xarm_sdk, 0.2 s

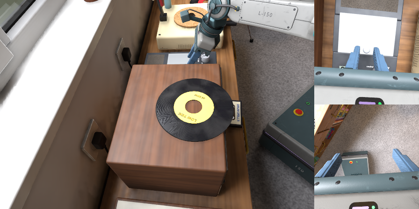R 725 -239 364, 0 0 -100, 0 -100 0, 110. L 474 573 95, 30 30 -91, 71 -71 0, 28. Camera 60 955 598, 54 -28 -80, -60 -79 -14
right.set_servo_cartesian([725.2, -239.5, 364.1, 179.9, 0.0, 0.0])
right.set_gripper_position(850)
left.set_servo_cartesian([473.8, 573.0, 95.2, 179.9, -25.1, 45.1])
left.set_gripper_position(216)

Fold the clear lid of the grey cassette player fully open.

right.set_servo_cartesian([725.1, -239.5, 364.0, 179.9, 0.0, 0.0])
left.set_servo_cartesian([478.0, 576.4, 84.3, 179.9, -25.1, 45.1])
